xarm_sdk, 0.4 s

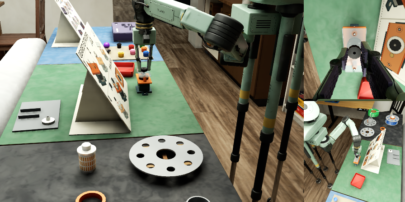R 591 4 107, 0 0 -100, 100 2 0, 25. Base. Camera 706 1303 549, -10 -90 -41, -99 11 1
arm.set_servo_cartesian([591.0, 4.1, 107.4, -179.9, 0.3, 91.3])
arm.set_gripper_position(177)
base.move(0.0, 0.0, 0.0)

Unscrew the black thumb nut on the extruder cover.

arm.set_servo_cartesian([591.5, 4.9, 107.4, -180.0, 0.0, 59.7])
arm.set_gripper_position(284)
base.move(-0.1, 0.1, 0.0)
